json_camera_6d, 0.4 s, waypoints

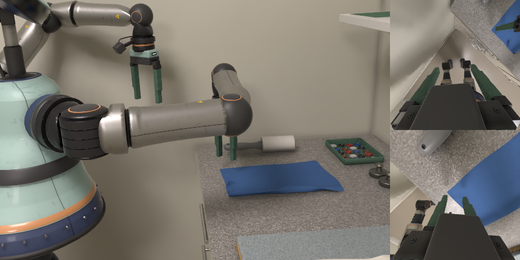R 90 69 1241, 5 94 32, 76 18 -63, 38. L -137 -96 1260, 5 95 32, 75 18 -64, 80. Camera 1428, -5 -95 -32
{"right": {"position": [0.090, 0.069, 1.241], "rotation": [0.652, -0.276, 0.706, 0.756, 0.177, -0.630], "gripper": 0.038}, "left": {"position": [-0.137, -0.096, 1.260], "rotation": [0.664, -0.269, 0.698, 0.746, 0.176, -0.642], "gripper": 0.080}}

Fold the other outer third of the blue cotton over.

{"right": {"position": [0.091, 0.099, 1.251], "rotation": [0.652, -0.276, 0.706, 0.757, 0.177, -0.630], "gripper": 0.041}, "left": {"position": [-0.137, -0.097, 1.260], "rotation": [0.664, -0.269, 0.698, 0.746, 0.176, -0.642], "gripper": 0.080}}
